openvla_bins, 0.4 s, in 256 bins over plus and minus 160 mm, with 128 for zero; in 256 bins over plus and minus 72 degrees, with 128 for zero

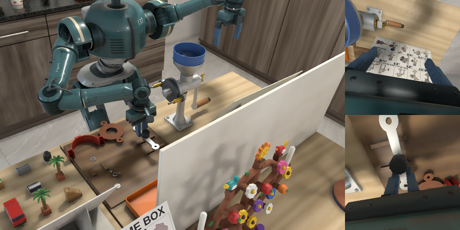R -123 67 1242, -5 77 64, -77 37 -52, 17. L 221 -309 1277, -7 78 62, 77 -35 54, 110. Base. Camera 1682, 7 -78 -62

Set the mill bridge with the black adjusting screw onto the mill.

132 82 115 159 153 101 0 128 128 128 128 128 128 255 128 128 128
